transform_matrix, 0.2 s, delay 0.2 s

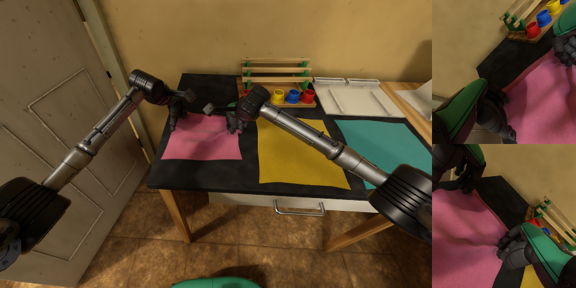R 594 -89 816, 2 0 -100, 100 8 2, 0, tips 19 39 123, 24 52 125, 2 49 126, -13 47 122, -28 49 109. L 645 90 830, 0 0 -100, -95 32 0, 51, tips 9 6 124, 21 -59 126, 4 -60 125, -13 -60 121, -28 -62 110. Base. Head -3 42. Camera 141 -5 1280, 64 -4 -76, -5 -100 1
right matrix: -0.076 0.997 0.016 0.594 0.997 0.076 -0.002 -0.089 -0.004 0.016 -1.000 0.816; gripper: 0.000; thumb: 0.019 0.039 0.123; index: 0.024 0.052 0.125; middle: 0.002 0.049 0.126; ring: -0.013 0.047 0.122; little: -0.028 0.049 0.109
left matrix: -0.316 -0.949 0.001 0.645 -0.949 0.316 -0.004 0.090 0.004 -0.002 -1.000 0.830; gripper: 0.051; thumb: 0.009 0.006 0.124; index: 0.021 -0.059 0.126; middle: 0.004 -0.060 0.125; ring: -0.013 -0.060 0.121; little: -0.028 -0.062 0.110
base: 0.000 0.000 0.000
head: -0.052 0.733

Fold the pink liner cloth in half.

right matrix: -0.079 0.997 0.008 0.593 0.997 0.079 -0.001 -0.087 -0.002 0.008 -1.000 0.810; thumb: 0.018 0.063 0.112; index: 0.020 0.038 0.118; middle: 0.005 0.038 0.121
left matrix: -0.285 -0.959 0.001 0.646 -0.959 0.285 0.004 0.087 -0.005 0.000 -1.000 0.820; gripper: 0.052; thumb: 0.008 0.007 0.124; little: -0.028 -0.061 0.109
